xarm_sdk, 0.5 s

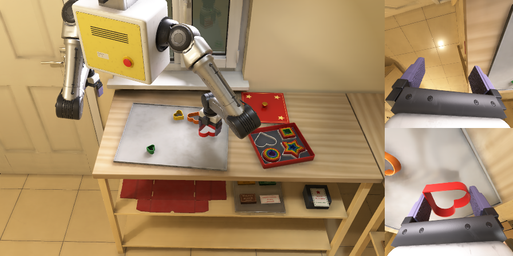R 156 -310 86, 0 0 -100, -22 -98 0, 80. L 111 324 148, 0 0 -100, 0 -100 0, 94. Base. Camera -1067 -747 1319, 66 29 -69, 40 -92 0
right.set_servo_cartesian([155.8, -310.0, 85.6, -179.8, -0.1, -12.4])
right.set_gripper_position(727)
left.set_servo_cartesian([110.9, 323.7, 147.9, 180.0, 0.0, 0.0])
left.set_gripper_position(850)
base.move(0.0, 0.0, 0.0)

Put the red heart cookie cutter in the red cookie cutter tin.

right.set_servo_cartesian([200.9, -417.9, 86.1, -179.7, 0.0, -10.1])
right.set_gripper_position(702)
left.set_servo_cartesian([111.2, 323.8, 148.2, 180.0, 0.0, 0.0])
